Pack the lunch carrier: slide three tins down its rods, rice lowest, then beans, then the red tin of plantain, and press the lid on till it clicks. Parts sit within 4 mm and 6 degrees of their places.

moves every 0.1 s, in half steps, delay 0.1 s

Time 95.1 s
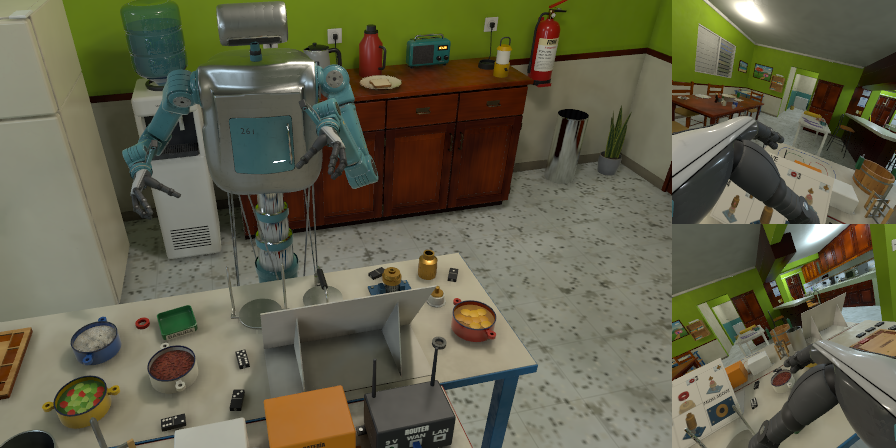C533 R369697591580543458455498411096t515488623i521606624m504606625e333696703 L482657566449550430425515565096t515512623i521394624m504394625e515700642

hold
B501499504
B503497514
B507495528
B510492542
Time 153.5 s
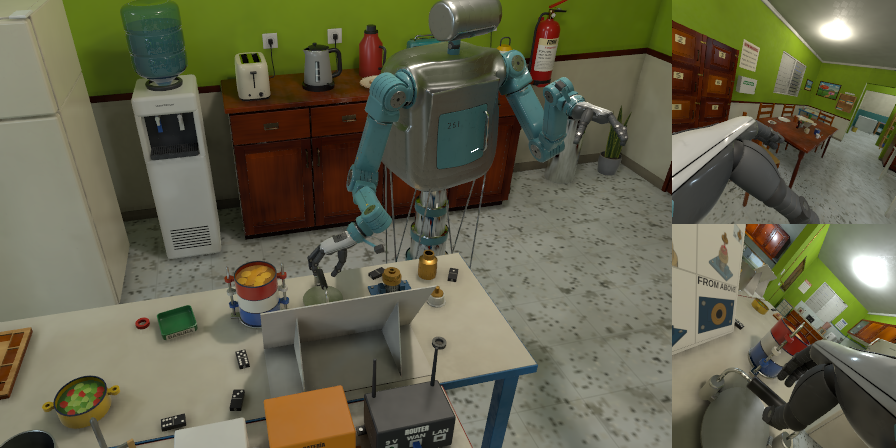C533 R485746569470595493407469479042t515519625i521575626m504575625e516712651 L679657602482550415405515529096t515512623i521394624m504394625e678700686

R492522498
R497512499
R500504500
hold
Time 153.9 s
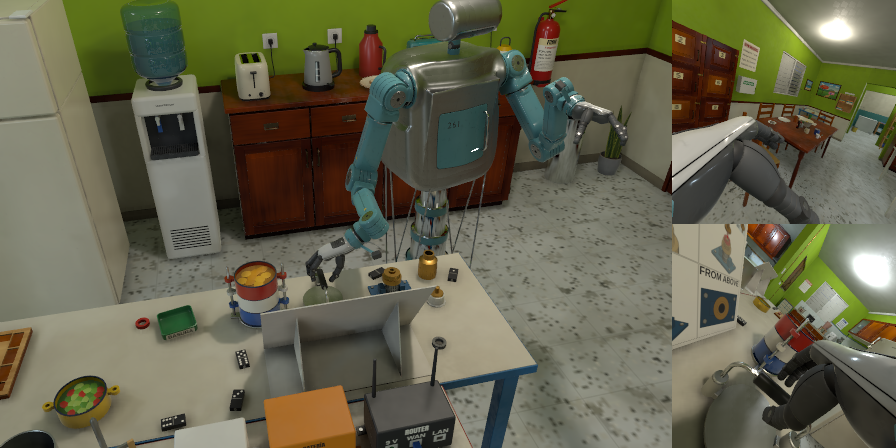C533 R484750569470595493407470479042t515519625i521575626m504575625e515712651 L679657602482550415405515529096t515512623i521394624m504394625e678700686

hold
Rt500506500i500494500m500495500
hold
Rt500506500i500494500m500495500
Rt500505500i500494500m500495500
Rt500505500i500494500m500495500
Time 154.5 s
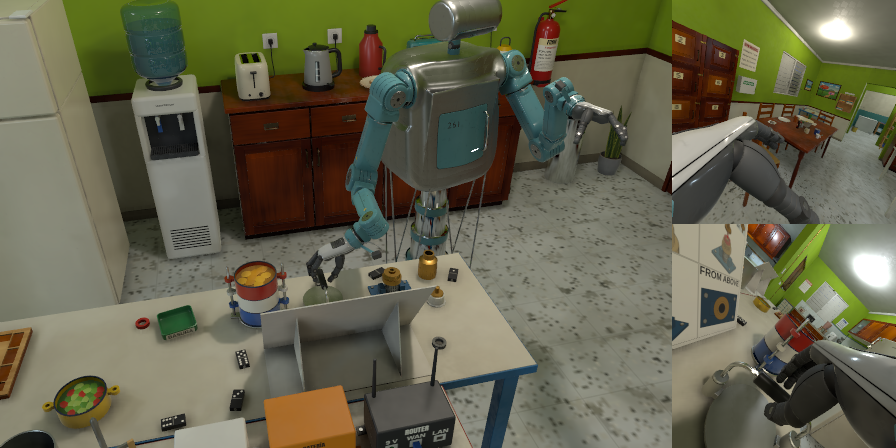C533 R484750569470595493407470479031t515524625i521569626m504570625e515712651 L679657602482550415405515529096t515512623i521394624m504394625e678700686

Rt500505500i500494500m500495500
Rt500505500i500494500m500495500
Rt500505500i500494500m500495500
Rt500505499i500499499m500495500
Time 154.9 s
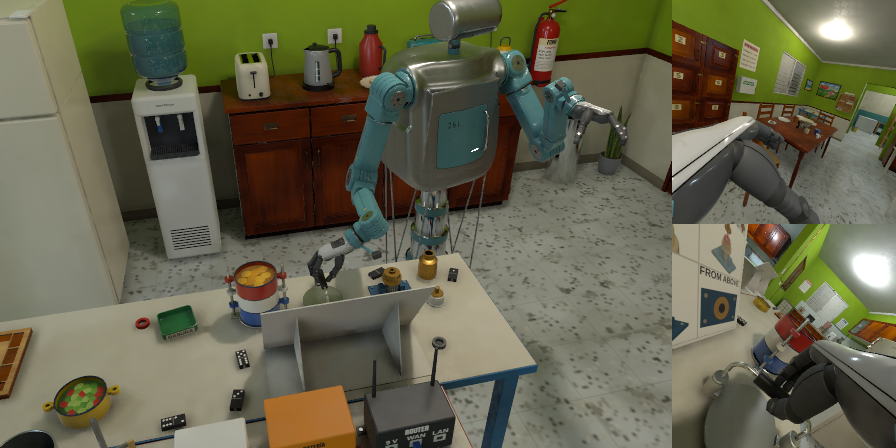C533 R484750569470595493407470479019t515530625i521563626m504564625e515712651 L679657602482550415405515529096t515512623i521394624m504394625e678700686

Rt500504499i500495499m500499500
Rt501510497i500492497m500498498
Rt501515495i500488496m500496497
Rt501516495i499488496
hold
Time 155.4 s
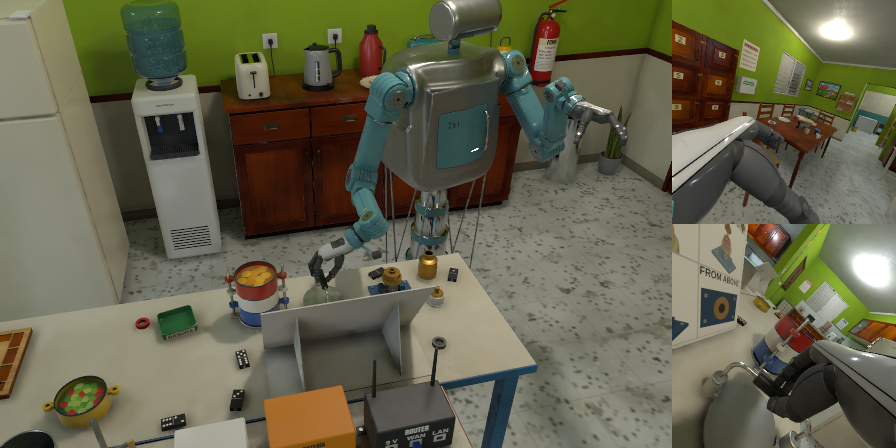C533 R484750569470595493407470479015t516532624i521561626m504562625e515712651 L679657602482550415405515529096t515512623i521394624m504394625e678700686

hold
R500492500
R500480500
R500458500
R500438500
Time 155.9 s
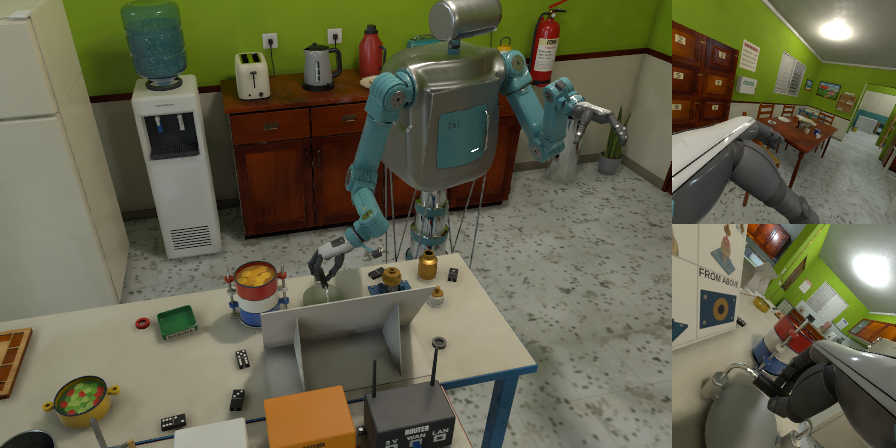C533 R484748569471595493407470479015t515532624i521561626m504562625e515712651 L679657602482550415405515529096t515512623i521394624m504394625e678700686

R500428500
R500432500
R500458500
R500484500e491498496
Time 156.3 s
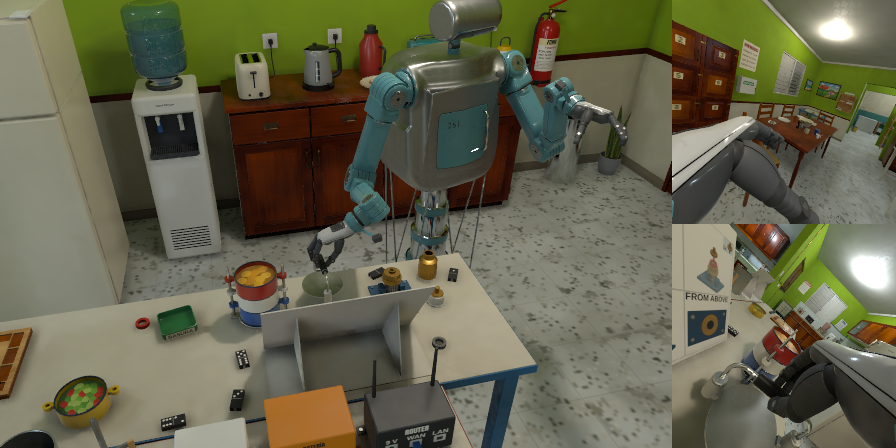C533 R484734569471595493407470479015t515532624i521561626m504562625e514711649 L679657602482550415405515529096t515512623i521394624m504394625e678700686

hold
hold
R499482498500492500500
R497462495500480500500
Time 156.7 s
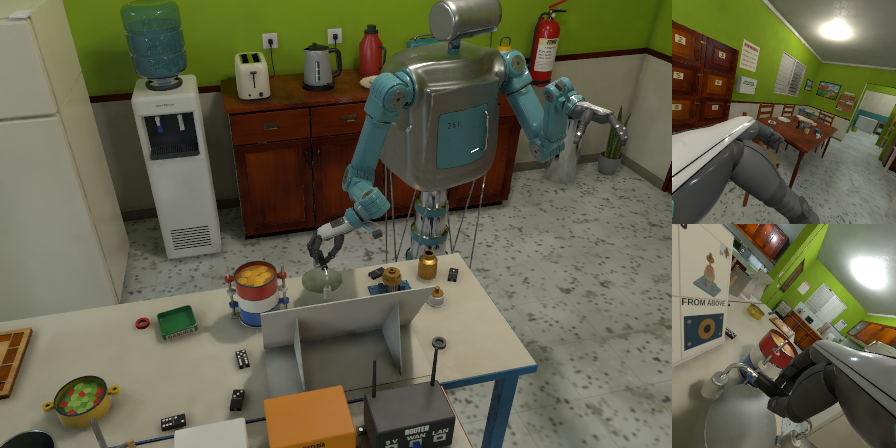C533 R484732569470595493407470479015t515532624i521561626m504562625e513711649 L679657602482550415405515529096t515512623i521394624m504394625e678700686

R493444493500472500500
R491434494500466500500
R492428491500464500500e451478511
R490428487500462500500e448474506
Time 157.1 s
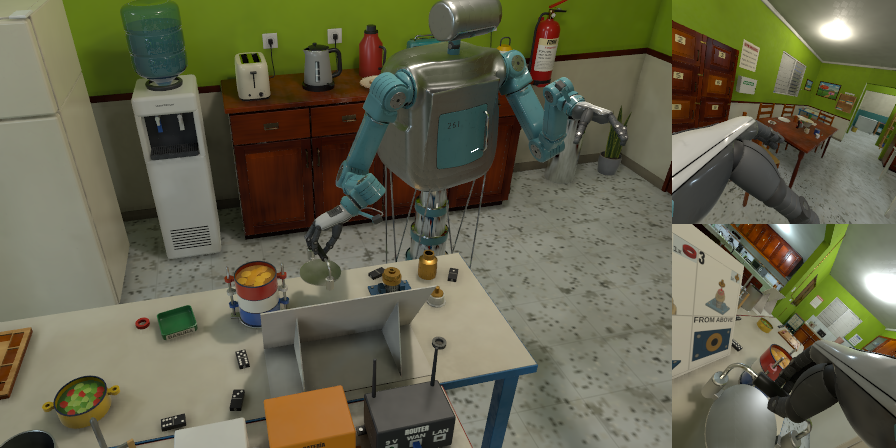C533 R483721568472595488413470462015t515532624i521561626m504562625e507709651 L679657602482550415405515529096t515512623i521394624m504394625e678700686

R484430486500462500500e452474501
R483434484500462500500e455474499
R478442479502462499500e457472498
R470452474502462499500e457470498
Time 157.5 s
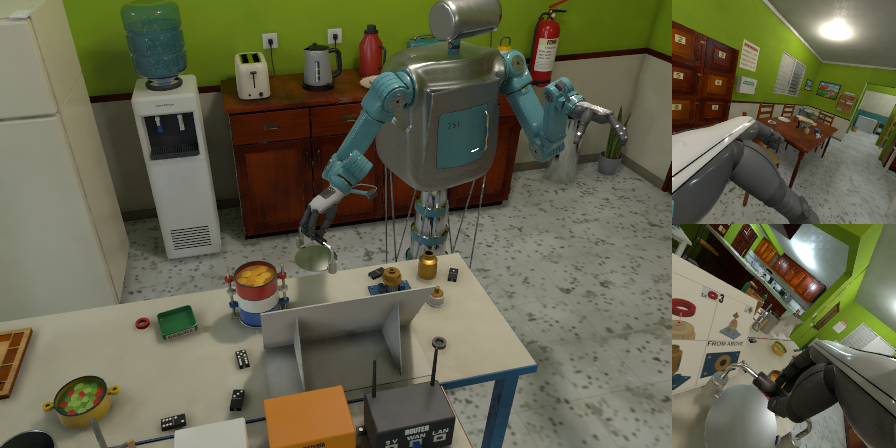C533 R480706564477595481427470439015t515532624i521561626m504562624e496703652 L679657602482550415405514529096t515512623i521394624m504394625e678700686

R462462472499464498500e459470502
R455472469499464498500
R448482469500462500500
R440490471500462500500
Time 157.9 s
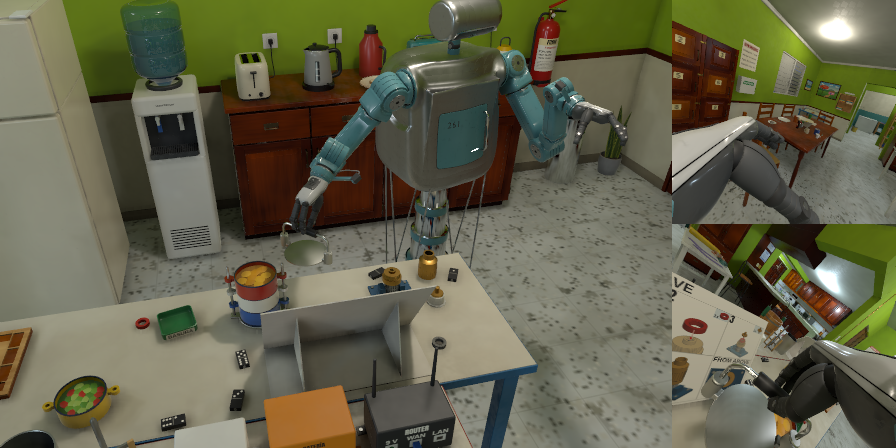C533 R473698558484596476446471421015t515532624i521561626m504562624e487697651 L679657602482550415405514529096t515512623i521394624m504394625e678700686

R434496477499462498500
R429500483499462498500
R427500491500464500500t503516495m500497499
R428500497500464500500
